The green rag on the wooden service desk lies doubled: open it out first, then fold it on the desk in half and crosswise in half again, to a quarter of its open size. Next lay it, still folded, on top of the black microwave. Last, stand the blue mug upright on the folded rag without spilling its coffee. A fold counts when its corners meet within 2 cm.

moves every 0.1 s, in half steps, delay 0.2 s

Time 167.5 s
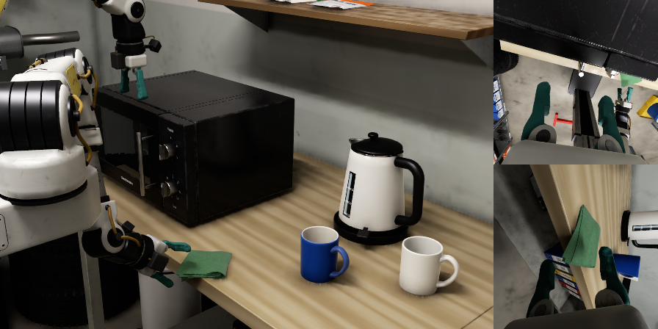C521 R463670533563559551545419538067e415565527 L432595608500600500564500423072e388504555

hold
R508502501500500500506
R516504504502502501500
R521504508
R520500510
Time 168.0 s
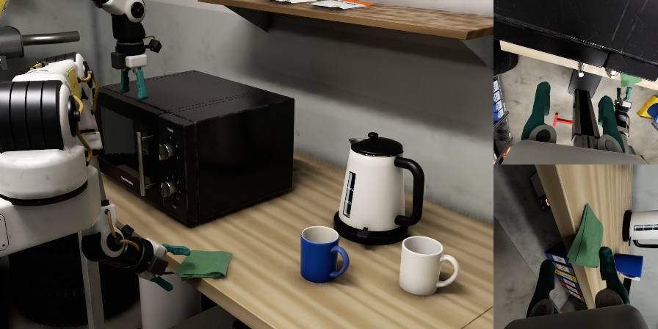C521 R464670533563559551545419538067e416566527 L432594608500600500564500423072e388504555

R519498512
R515496510
R511496506
R504496501
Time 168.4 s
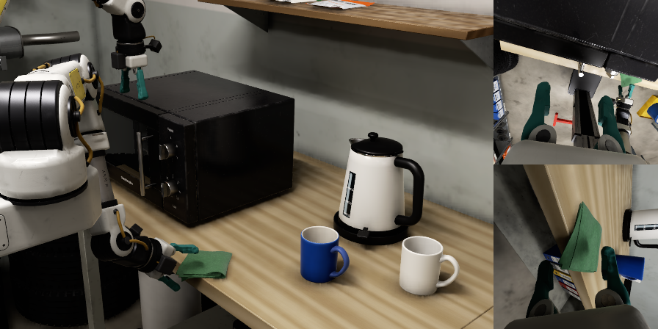C521 R468671535563559551546419537072e418566528 L432595608500600500564500423072e388504555

hold
R499498497500500500460
R499498497500500500460
R499498497500500500460
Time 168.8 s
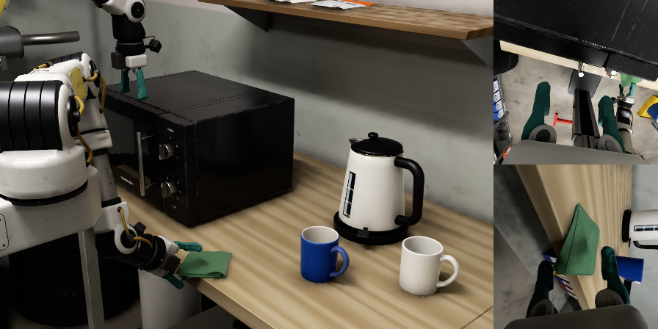C521 R469670536563559551546419537072e418565528 L432595608500600500564500423072e388504555

hold
hold
R501500498500500500460
R501500498500500500460
hold
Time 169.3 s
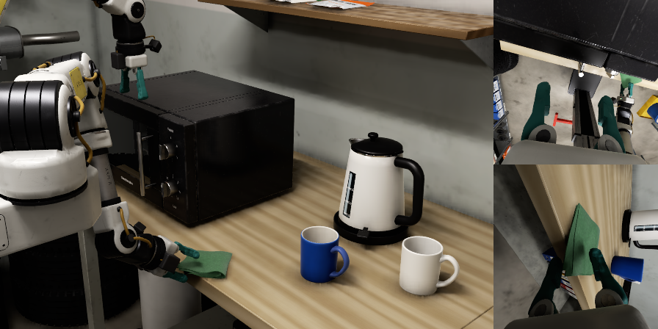C521 R469670536563559551546419537032e418565528 L432595608500600500564500423072e388504555

hold
hold
R499498497
hold
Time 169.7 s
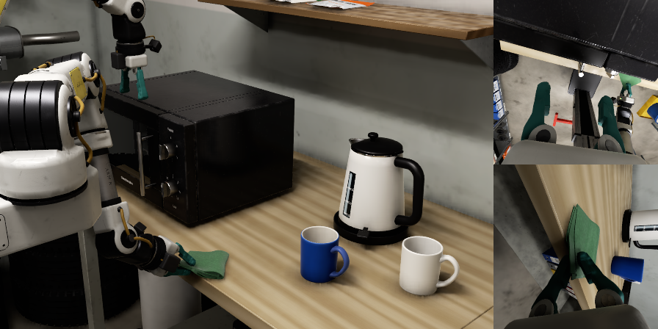C521 R469670536563559551546419537005e418565528 L432595608500600500564500423072e388504555

hold
R499500497500500500500
hold
hold
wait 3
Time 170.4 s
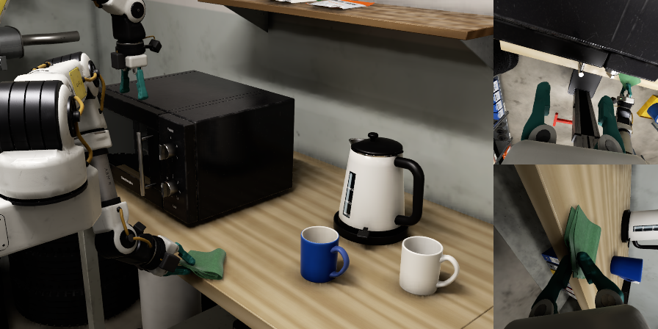C521 R469670536563559551546419537004e418565528 L432595608500600500564500423072e388504555

R506474502491500512500
R514446509483500523500
R522424515476500529500
R529418520475500531500
R535416522476500529500
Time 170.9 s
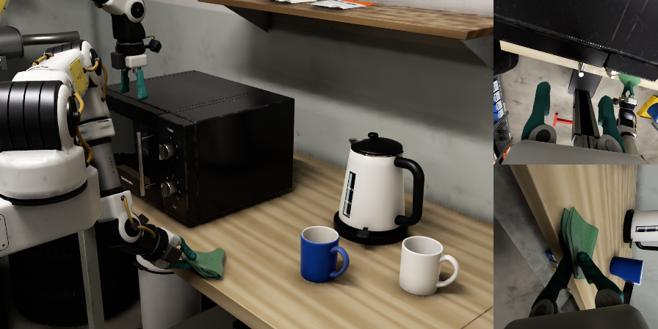C521 R470664538557568546553427543004e422550527 L432595608500600500564500423072e388504555

R538416525477500528500
R538416525479500528500
R537416527479500528500
R536420524479500526500
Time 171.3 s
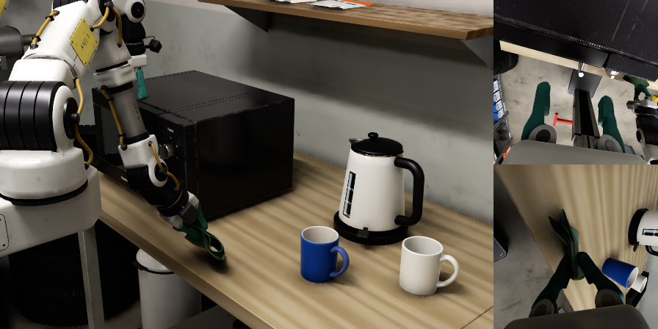C521 R477648543542584534565446553004e433527517 L432595608500600500564500423072e387504555

R533428521481498521500
R521454512489498513500
R509478505495500507500
R500494500
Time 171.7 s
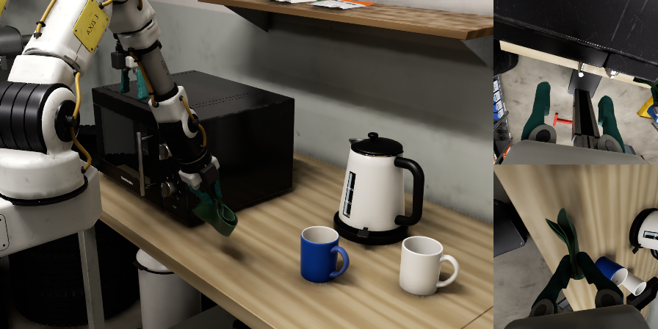C521 R483633548528593523572464559004e442517506 L432595608500600500564500423072e387504555

hold
hold
hold
hold
